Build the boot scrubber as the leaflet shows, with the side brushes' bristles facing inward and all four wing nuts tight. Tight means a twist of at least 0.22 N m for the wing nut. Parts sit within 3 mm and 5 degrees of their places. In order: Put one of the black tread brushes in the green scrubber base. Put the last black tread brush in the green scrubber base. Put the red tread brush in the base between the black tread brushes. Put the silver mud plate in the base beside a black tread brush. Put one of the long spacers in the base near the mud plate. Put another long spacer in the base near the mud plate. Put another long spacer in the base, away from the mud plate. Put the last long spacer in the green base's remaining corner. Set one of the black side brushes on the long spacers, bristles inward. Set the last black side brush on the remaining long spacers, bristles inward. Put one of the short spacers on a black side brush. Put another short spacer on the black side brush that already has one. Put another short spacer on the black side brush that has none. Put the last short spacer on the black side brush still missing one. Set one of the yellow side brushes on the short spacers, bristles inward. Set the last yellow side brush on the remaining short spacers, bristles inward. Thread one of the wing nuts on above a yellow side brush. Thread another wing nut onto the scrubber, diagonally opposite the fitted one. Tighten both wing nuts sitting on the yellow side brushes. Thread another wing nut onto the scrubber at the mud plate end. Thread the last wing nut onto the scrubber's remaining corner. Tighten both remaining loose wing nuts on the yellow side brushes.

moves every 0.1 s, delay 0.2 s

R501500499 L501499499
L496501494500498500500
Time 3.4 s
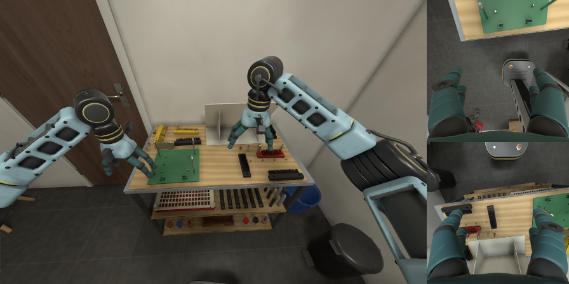C541 R530578341501600501400501507112t519434631i519566631m481566631r481434631e581555293 L432592323500600500600500492112t519566631i519434631m481434631r481566631e383568273 E504541

L489503488500494500500e487488482
L477507476500488500500e476477462
L465511465500481500500
L462512461500479500500
L467510465500482500500
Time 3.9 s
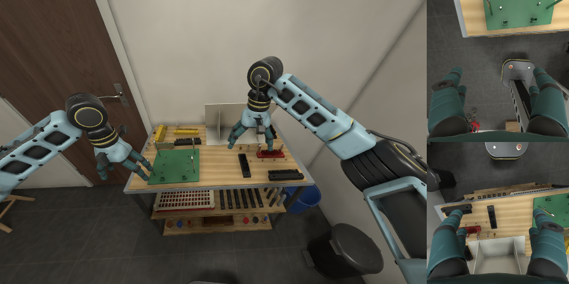C541 R530579341501600500400501507112t519434631i519566631m481566631r481434631e581555293 L428593319500600500600500499112t519566631i519434631m481434631r481566631e380565268 E504541

R501499498 L478506476500487500500
L489503487
hold
hold
hold
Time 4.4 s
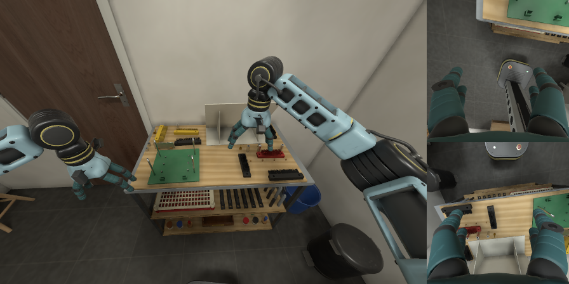C541 R530578341501600501400501507112t519434631i519566631m481566631r481434631e582555294 L418596309500600500598500519112t519566631i519434631m481434631r481566631e372551248 E504541

hold
hold
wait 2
L501499498
hold
hold
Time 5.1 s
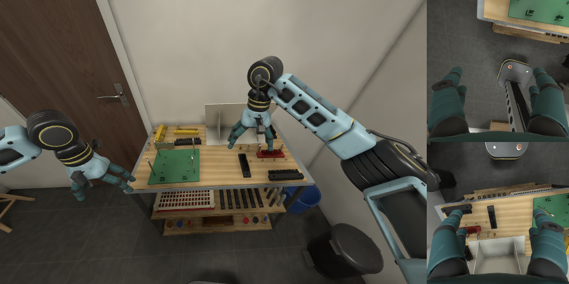C541 R530578341501600501400501507112t519434631i519566631m481566631r481434631e582555294 L418597309500600500598500519112t519566631i519434631m481434631r481566631e372550247 E504541

L501499498
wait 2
B501501500
B506504502
B515511505
B526519509
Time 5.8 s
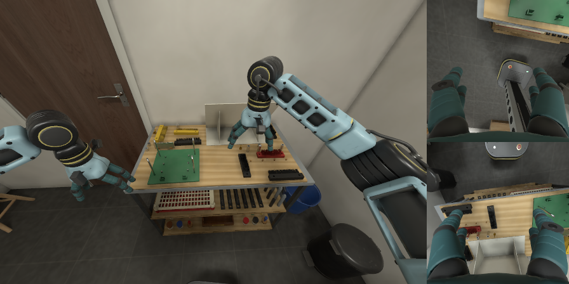C541 R530578341501600501400501507112t519434631i519566631m481566631r481434631e581555294 L418596308500600500598500519112t519566631i519434631m481434631r481566631e372550247 E504541

B536527512
B544533514
B549537516
B552539518
B553539518
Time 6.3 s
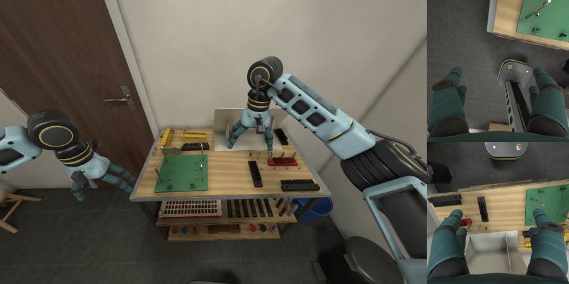C541 R530579341501600501400501507112t519434631i519566631m481566631r481434631e581555294 L418596309500600500598500519112t519566631i519434631m481434631r481566631e372550248 E504541

B552538517
B548536516
B542532514
B534526511
B524518508
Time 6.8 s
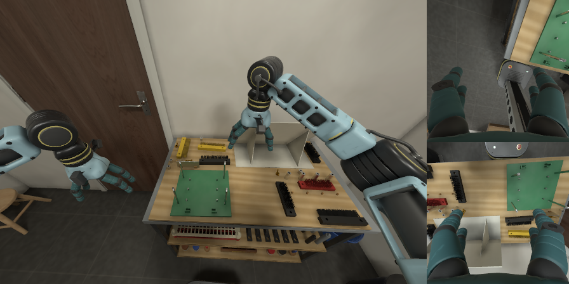C541 R530579340501600500400501507112t519434631i519566631m481566631r481434631e582555293 L418597308500600500598500519112t519566631i519434631m481434631r481566631e372549246 E504541

B514510505
hold
L503498497
hold
hold
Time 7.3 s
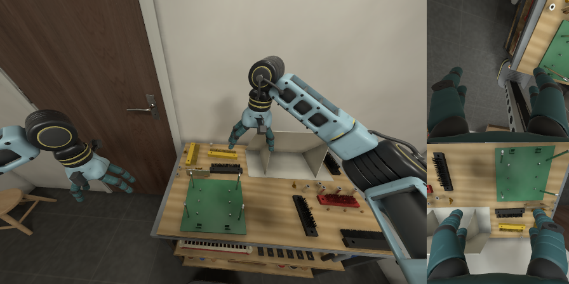C542 R531578340501600500400501507112t519434631i519566631m481566631r481434631e583555292 L418596308500600500598500519112t519566631i519434631m481434631r481566631e373549246 E504541

hold
hold
hold
R502499498
hold
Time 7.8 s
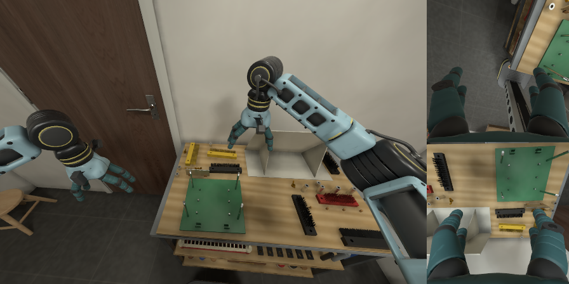C541 R530579341501600500400501507112t519434631i519566631m481566631r481434631e582555293 L418597308500600500598500519112t519566631i519434631m481434631r481566631e372550247 E504541

hold
hold
R505497502499491500500e502491500
R511494505498480500500e505480498 Le500500501
R522489510496463499500e508465495
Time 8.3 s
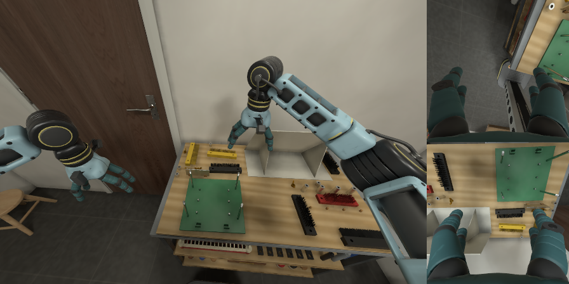C541 R530578341501600500400501507112t519434631i519566631m481566631r481434631e581555294 L418596308500600500598500519112t519566631i519434631m481434631r481566631e372550247 E504541

R531485514494448499500e505455494
R538481518493437497500e500448492
R541479520493431497500e495449491
R542477521494428495500e489451491
R543477521495427494500e488463494
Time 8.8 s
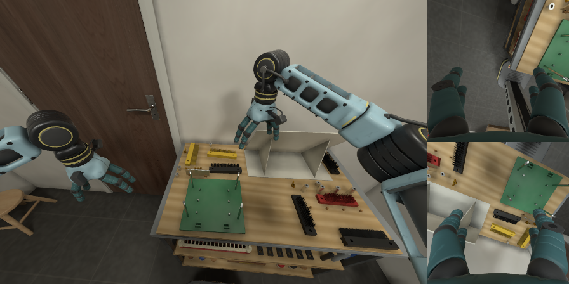C541 R537575345504600495408502460112t519434631i519566631m481566631r481434631e583543292 L418596308500600500598500519112t519566631i519434631m481434631r481566631e372550247 E504541

R543477521497427492500e493475494
R543478520498427491500
R542479519500427490500
R541479518501427490500
R541479518504426490500
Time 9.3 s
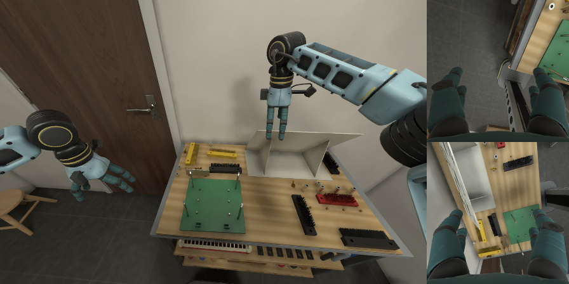C541 R553567354515599498480501402112t519434631i519566631m481566631r481434631e581529289 L418596308500600500598500519112t519566631i519434631m481434631r481566631e372550247 E504541

R542480518505426491500
R543480518507426492500
R542481517507428494500
R539485516508434495500
R534489514508443497500
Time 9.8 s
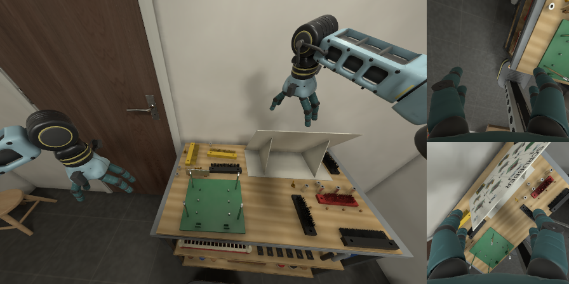C541 R568559361518596520570501428112t519434631i519566631m481566631r481434631e590527284 L418597308500600500598500519112t519566631i519434631m481434631r481566631e372550247 E504541

R525497510506460498500
R515503506504476499500
R507505502
hold
hold
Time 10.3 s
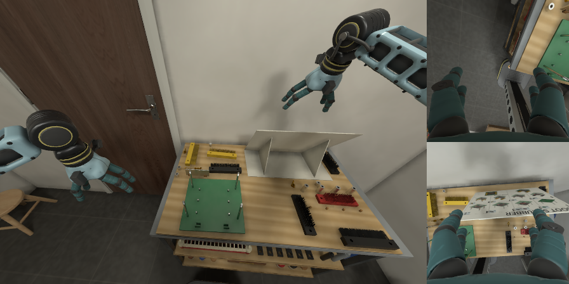C541 R579556367502594535599501490112t519434631i519566631m481566631r481434631e600530278 L418596308500600500598500519112t519566631i519434631m481434631r481566631e372550247 E504541

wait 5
R500499498
hold
hold
R501500498
hold
hold
hold
R501503491499508500500
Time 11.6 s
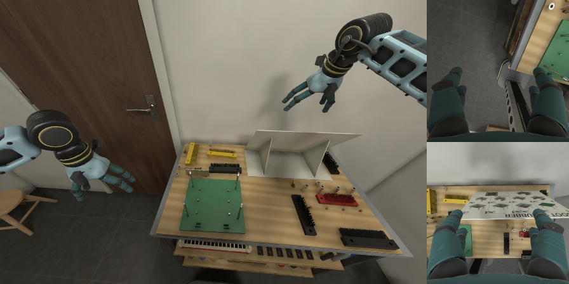C541 R580557367501593536600501493112t519434631i519566631m481566631r481434631e601531278 L418596308500600500598500519112t519566631i519434631m481434631r481566631e372550247 E504541

R502508482498519500500
R505516468496538501500
R507524455494554502500
R508529446493565504500
R509532441492571506500
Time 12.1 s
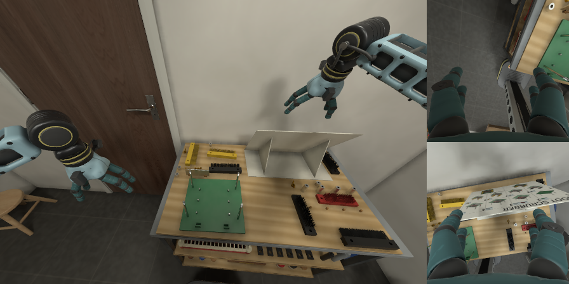C541 R581560361508594533596501471112t519434631i519566631m481566631r481434631e603532276 L418596308500600500598500519112t519566631i519434631m481434631r481566631e372550247 E504541

R510532440493574507500
R511533441494575508500
R512533441495575509500e520513479
R512533441497575510500e523513472
R511533440499575510500
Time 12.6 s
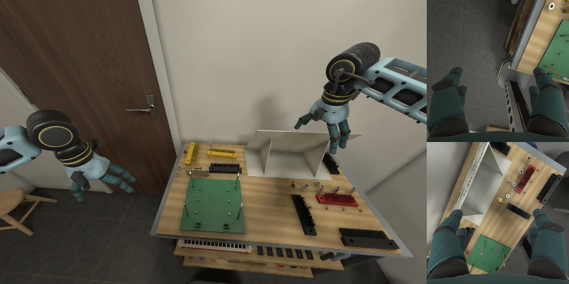C541 R584572340520597510534503406112t519434631i519566631m481566631r481434631e610535270 L418596308500600500598500519112t519566631i519434631m481434631r481566631e372550247 E504541

R511533439501575510500
R511534438503575509500
R512534437504575509500
R512534438505574508500
R511532441506570506500
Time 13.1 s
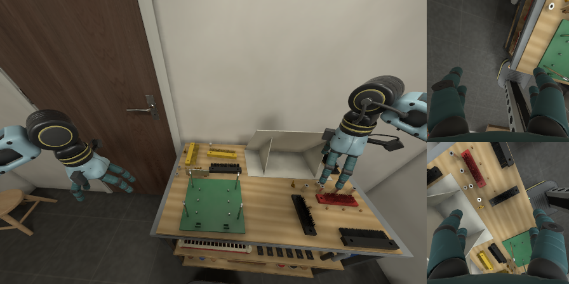C541 R589585318510599497440503420112t519434631i519566631m481566631r481434631e620542256 L418596309500600500598500519112t519566631i519434631m481434631r481566631e372550247 E504541

R507526451505558504500
R504519463504543503500
R501511478502526502500
hold
R500502495
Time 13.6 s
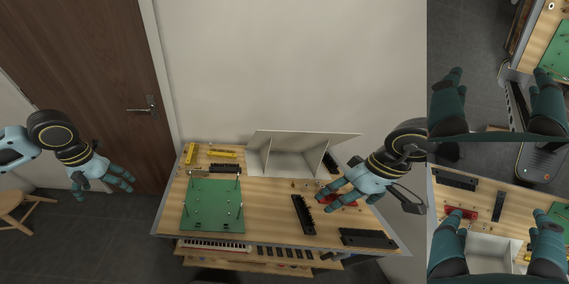C541 R592595299502600501401502487112t519434631i519566631m481566631r481434631e626551233 L418596309500600500598500519112t519566631i519434631m481434631r481566631e372550248 E504541

hold
R500500498500501500500
hold
hold
hold
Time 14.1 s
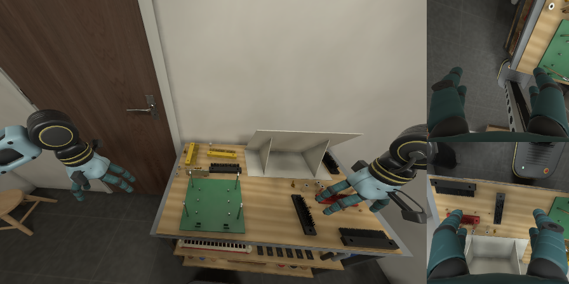C541 R593596297501600501400501495112t519434631i519566631m481566631r481434631e626553229 L418596309500600500598500519112t519566631i519434631m481434631r481566631e372550248 E504541

hold
B499495502
B498487505
B497477509
B497468513
B496459516
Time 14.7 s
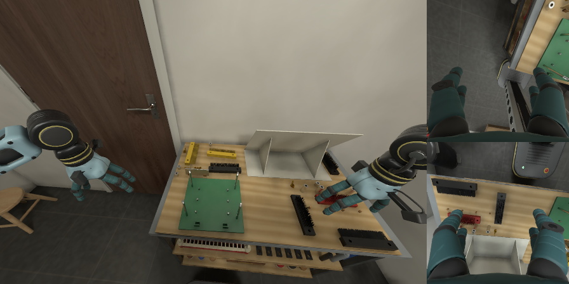C541 R593596297502600501400502495112t519434631i519566631m481566631r481434631e627553229 L418597309500600500598500519112t519566631i519434631m481434631r481566631e372550248 E504541

B494451519
B493445521
B493439524
B493435525
B493432527
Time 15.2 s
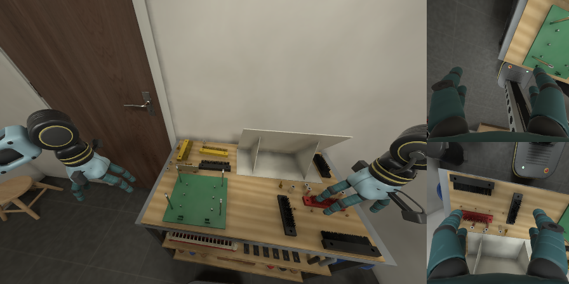C541 R593596297501600501400501495112t519434631i519566631m481566631r481434631e624553228 L418596309500600500598500519112t519566631i519434631m481434631r481566631e370550249 E504541

B493431527
B493431527
B493432526
B493435526
B493439524
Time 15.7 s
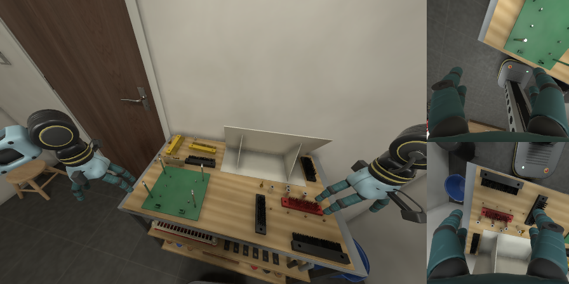C541 R593596297501600501400501495112t519434631i519566631m481566631r481434631e623553229 L418596309500600500598500519112t519566631i519434631m481434631r481566631e369550250 E504541

B494445521
B495452519
B495459516
B496467513
B497477509
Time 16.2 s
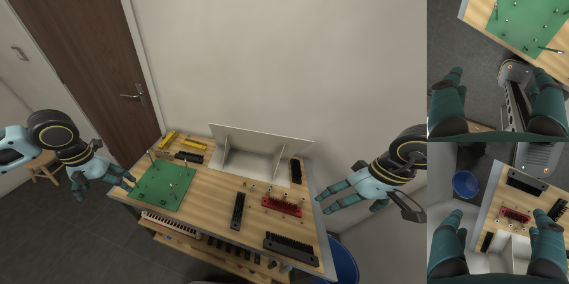C541 R592597297501600501400501495112t519434631i519566631m481566631r481434631e623553229 L417596309500600500598500519112t519566631i519434631m481434631r481566631e369550249 E504541

B498487505
hold
hold
hold
hold
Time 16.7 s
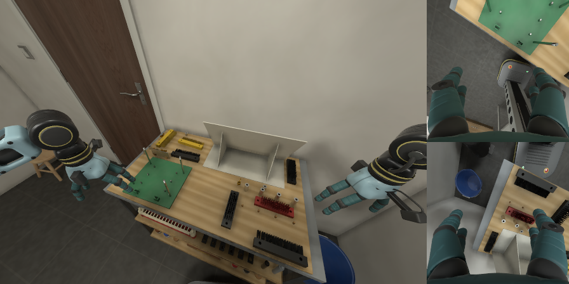C541 R592596297501600501400501495112t519434631i519566631m481566631r481434631e626553229 L417596309500600500598500519112t519566631i519434631m481434631r481566631e371550248 E504541

hold
R503505507501502501500t500503500i500497500m500497500r500503500 L511502500500502500500t500497500i500504500m500504500r500496500
R503510518502504502500t500512500i500488500m500488500r500512500 L522506502500503500500t500488500i500512500m500512500r500488500
R506520537504508505500t500512500 L542514504500507500500t500488500i500512500m500512500r500488500
R509528553507511506500t500511500i500489500m500489500r500511500 L560520506500509500500t500489500i500511500m500511500r500489500
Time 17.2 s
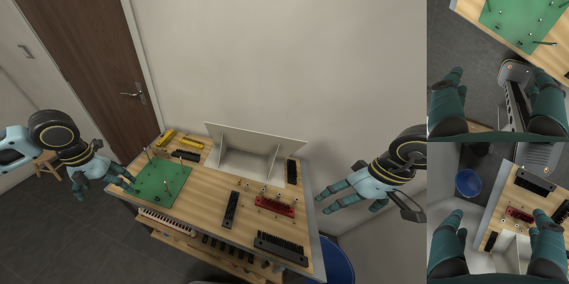C541 R593597298501600501400501496112t519436631i519564631m481564631r481436631e626553230 L419597309500600500598500519112t519564631i519436631m481436631r481564631e372550248 E504541

R511535563509514507500t500511500i500489500m500490500r500510500 L573523508500511500500t500489500i500511500m500511500r500489500
R511539568510515507500t500511500i500489500m500489500r500511500 L581523509500512500500t500489500i500511500m500511500r500489500e542551569
R511539569511516507500t500511500i500489500m500489500r500511500 L583522510501513500500t500489500i500511500m500511500r500489500e548536567
R511539570511516507500t500511500i500490500m500490500r500510500 L584522510501513500500t500489500i500511500m500511500r500489500e553523564
R512539571512516507500t500511500i500489500m500489500r500511500 L585522509501513500500t500489500i500511500m500511500r500489500e557519558
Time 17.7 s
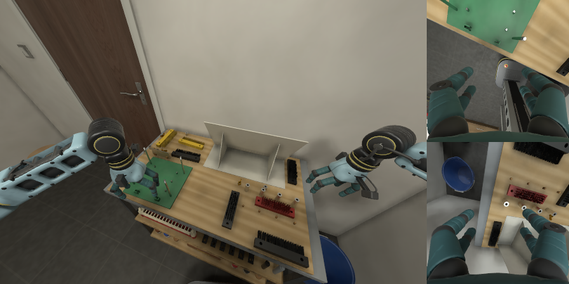C541 R596608319493599509401492511076t519455631i519547632m481547632r481453632e625551240 L442604312500600499600500507076t519545631i519453631m481453631r481547631e380568268 E504541

R511540569512515506500t500509500i500489500m500489500r500511500 L585523508501513499500t500491500i500511500m500511500r500489500
R510539560512514505500t500505500i500496500m500495500r500505500 L585523507501513499500t500493499i500510499m500510499r500490499
R508535547510511503500t500503500i500495500m500495500r500505500 L585524507501514499500t500497500i500504500m500504500r500496500
R506527530507508502500t500503499i500495499m500495499r500505499 L585524506501513499500t500491498i500513497m500513497r500487497
R504519516t500510498i500485497m500485497r500515497 L584524506501513499500t500500501i500501500m500501500r500499500
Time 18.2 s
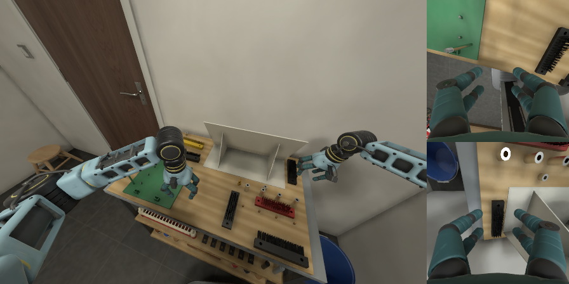C541 R600624345487596523406481528051t519468631i519535632m481535632r481465632e620554257 L475613315499600499599501489047t519531631i519468631m481468631r481532631e402577290 E504541

R502511507503502500500t500500499i500498500m500498500r500502500 L583525507501513499500t500501500i500499500m500499500r500501500e576504519
Rt500498500 L581525507501513499500
Rt500495501 L571525507501511498500t500502500
Ri500503500m500503500r500497500 L557524506501509498500
L537521505502506498500
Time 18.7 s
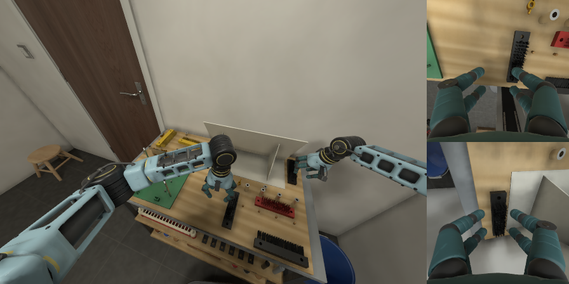C541 R601630351488595529408478532042t519470630i519529631m481529631r481471631e617557262 L507623318498600499596502472044t519530631i519470631m481470631r481530631e431581300 E504541

L520518503
L507512502
L501507501
hold
hold
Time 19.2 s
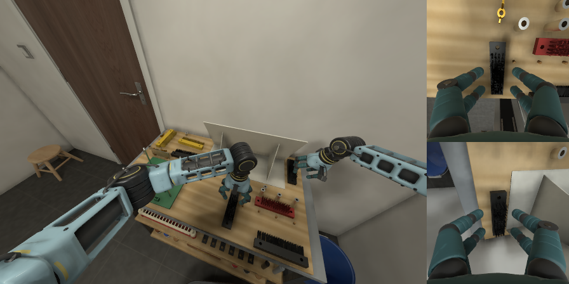C541 R601630351488595529408478532046t519469631i519531631m481531631r481469631e617557262 L519630320499600500594501466045t519531631i519469631m481469631r481531631e446582300 E504541

hold
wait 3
R498499499 L497500499
hold
R498498499
R498498499
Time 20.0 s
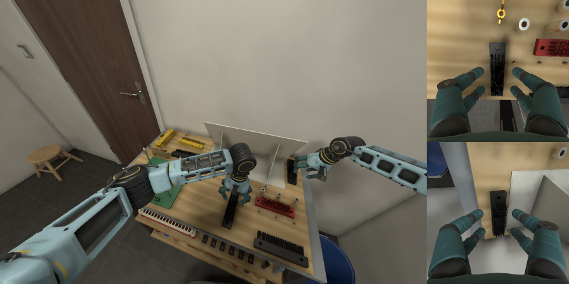C541 R601630351488595529408478532046t519469631i519531631m481531631r481469631e617557262 L519631320500600500594500466045t519531631i519469631m481469631r481531631e445582299 E504541

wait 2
L499504500
L499510500
L498517500
L498521500500501500500
L498522500
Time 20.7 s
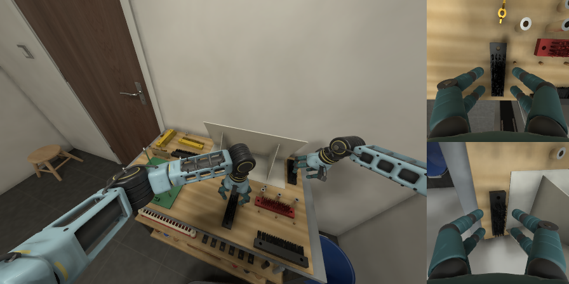C541 R601630351488595529408478532046t519469631i519531631m481531631r481469631e617557262 L519632320500600500594501466045t519531631i519469631m481469631r481531631e445582299 E504541

L498521499
L499516499
L499512498
hold
hold
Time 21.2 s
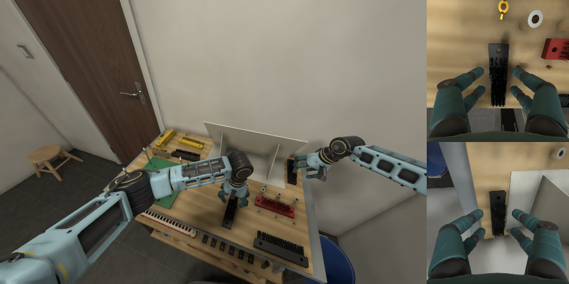C541 R601630351488595529408478532046t519469631i519531631m481531631r481469631e617557262 L518640321499600500594501465045t519531631i519469631m481469631r481531631e445585298 E504541

hold
hold
hold
R499495500495500498500e494495511 Lt500488500i500512500m500512500r500488500
R498492500491500496500 Lt500496499i500505499m500505499r500495499
R498494501491500495500 Lt500496500i500503500m500503500r500496500
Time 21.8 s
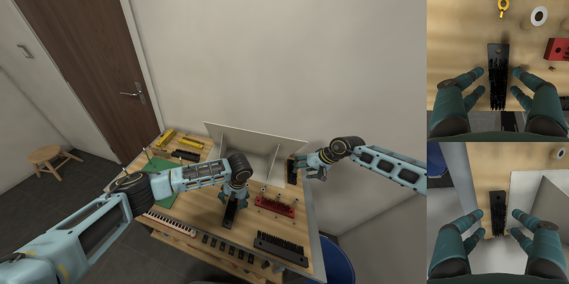C541 R601630351488595529408478532046t519469631i519531631m481531631r481469631e617557262 L519641320499600500594501465045t519531631i519469631m481469631r481531631e445586297 E504541

R498500500 Lt500495500i500505500m500505500r500495500
R499502500 Lt500496500i500504500m500504500r500496500
Lt500495500i500504500m500504500r500496500
Lt500498499
L499498499t500493498i500510497m500509497r500490497
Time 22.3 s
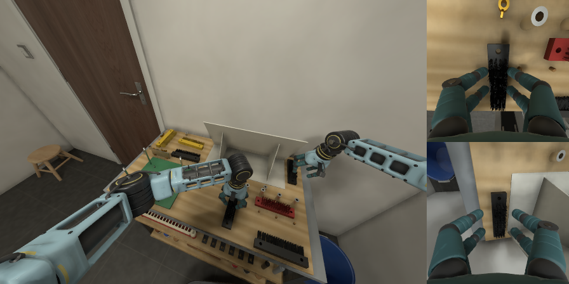C541 R600630351492597521407485533046t519469631i519531631m481531631r481469631e615555266 L519642320499600500594501465028t519522631i519477631m481477631r481522631e445586297 E504541

L499490499t500489496i500517494m500517494r500483494
L499479499t500488496i500520493m500519493r500481493e499490505
L499461499e500483509
L497445500500501500500
L487435502499507500500
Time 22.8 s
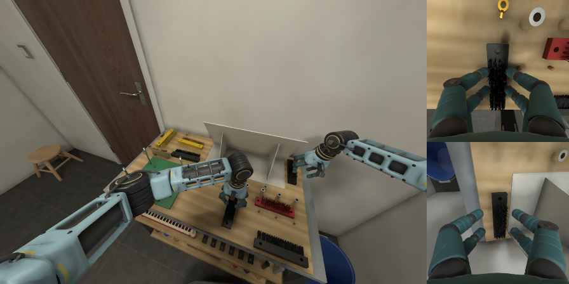C541 R600630351492598520407485533046t519469631i519531631m481531631r481469631e615555267 L519640320499600500594501465025t519520630i519479630m481479630r481520630e445585298 E504541

L472434506499514500500
L450445510499526500500e457469511
L431458514500535500500e438469506
L417469516500542500500e428472498
L411475516499545501500e426478489
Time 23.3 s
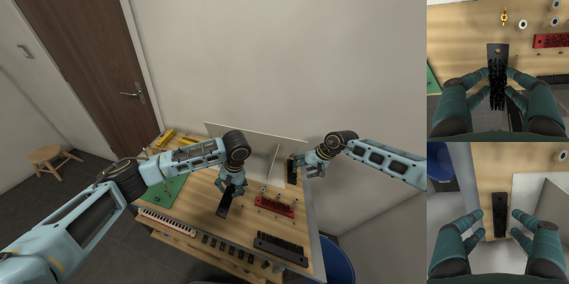C541 R600630351492598520407485533046t519469631i519531631m481531631r481469631e614555267 L512618322500600500589500454024t519520630i519479630m481479630r481520630e439577302 E504541

L409477516499546501500e427481481
L408478515499547501500
L407479516499547501500
L407479517500547501500
L407480517500547501500
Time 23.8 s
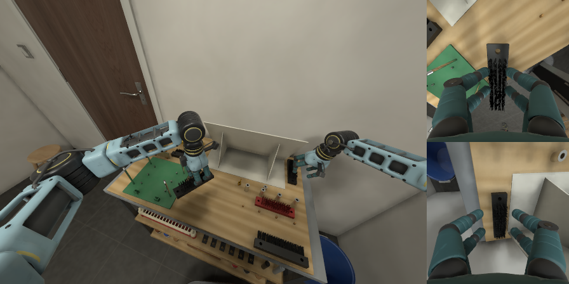C541 R601630351492598520407485533046t519469631i519531631m481531631r481469631e615555266 L481608328500600501550500413024t519520630i519479630m481479630r481520630e411568298 E504541

L408482516500546501500
L415495515500543501500
L426512513500537501500
L446533510500527501500
L466549506500517501500
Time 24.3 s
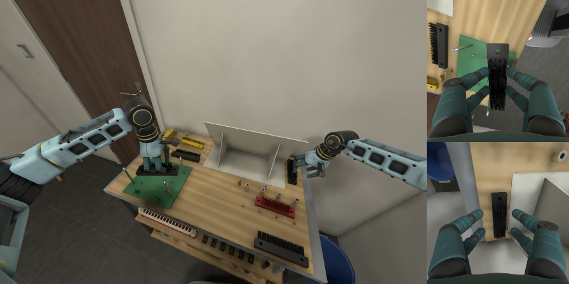C541 R601630351492598520407485533046t519469631i519531631m481531631r481469631e615555267 L446601335501600501492501400024t519520630i519479630m481479630r481520630e391562284 E504541

L482557502
L492559498
L497555497
L499548497
L500537498
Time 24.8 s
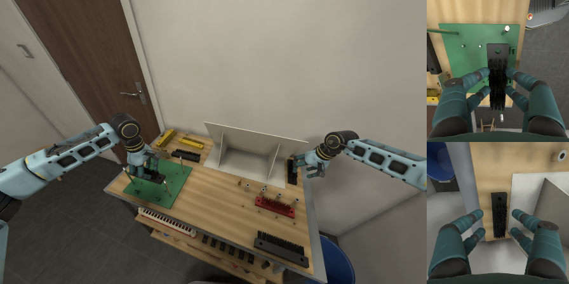C541 R601630351492598520407485533046t519469631i519531631m481531631r481469631e615555267 L432618338500600500468500405024t519520630i519479630m481479630r481520630e385566277 E504541

L500526498
L500515499
hold
L500502499
hold
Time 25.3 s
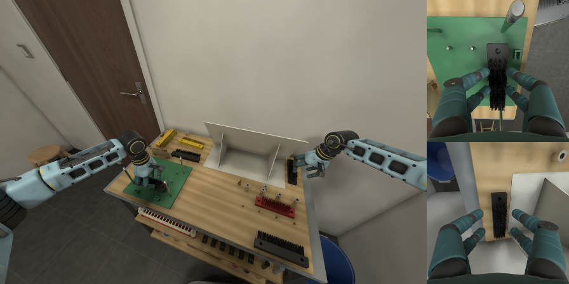C541 R601630351492598520407485533046t519469631i519531631m481531631r481469631e615555267 L432632338500600500468500405024t519520630i519479630m481479630r481520630e386570276 E504541

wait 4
R500500499 L501499499
hold
hold
hold
R500499498
hold
